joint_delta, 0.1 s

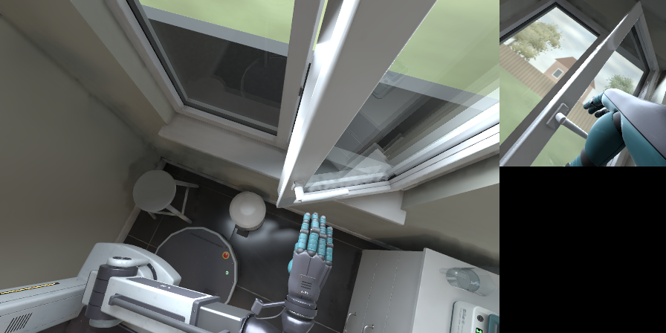R joints 75 113 90 88 -83 -66, 404 -461 1381, 81 11 -58, 58 7 81, 93, tips 15 -10 122, 21 103 119, 4 105 123, -13 105 119, -28 102 98. Torso joints 680. Camera 341 -381 1965, 28 17 -95, 38 -93 -5

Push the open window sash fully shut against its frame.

R489504492492519505500t500500500i500500500m500500500r500500500l500500500
